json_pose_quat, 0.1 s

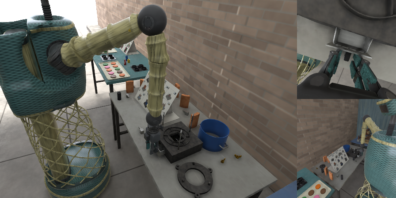R 420 -581 51, 0 0 -100, -1 -100 0, 34. Base. Camera 14 -1231 892, 41 73 -54, 88 -47 3
{"arm": {"position": [0.420, -0.581, 0.051], "rotation": [0.002, -1.000, 0.003, -0.001], "gripper": 0.034}, "base": [0.000, 0.000, 0.000]}

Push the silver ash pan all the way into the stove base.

{"arm": {"position": [0.446, -0.580, 0.051], "rotation": [0.002, -1.000, 0.003, 0.000]}}
